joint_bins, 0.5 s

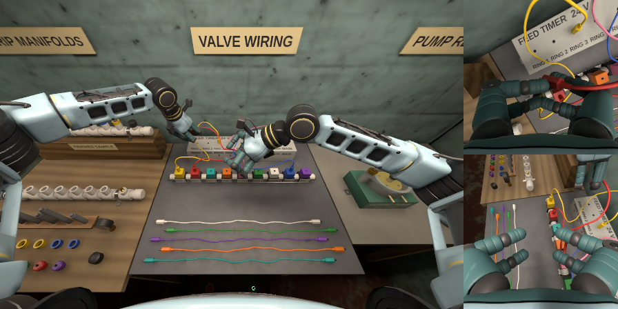R joints 75 48 -73 119 96 -53 74, 428 9 232, 10 73 -67, 99 -14 -2, 37, tips 19 -26 111, 19 26 111, -19 25 110, -19 -26 111. L joints 104 38 -109 85 95 -66 110, 592 172 167, 25 -10 -96, -44 -90 -2, 1, tips 19 19 116, 19 2 97, -19 -4 107, -19 4 107. Torso joints 691. Base. Head 0 49. Camera 133 0 589, 66 0 -75, 0 -100 0

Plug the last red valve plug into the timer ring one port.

123 132 122 145 111 136 143 84 128 128 128 128 128 128 128 128 128 128 128 128 164 171 129 200 127 99 187 0 128 128 128 128 128 128 128 128 128 128 128 128 128 128 128 128 128 128
